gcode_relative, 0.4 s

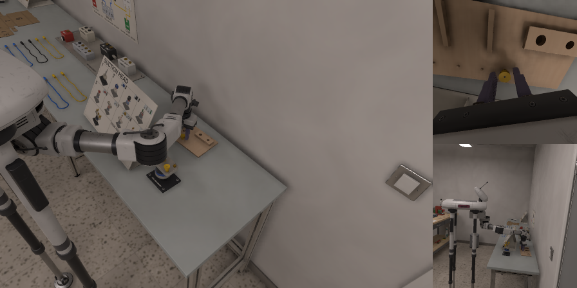R 725 -213 29, 0 0 -100, 18 -98 0, 32. Base. Camera -53 -735 935, 64 29 -71, 50 -86 10

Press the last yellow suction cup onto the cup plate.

G91 G1 X0.0 Y0.0 Z0.0 A0.0 B0.0 C0.0 S15.9
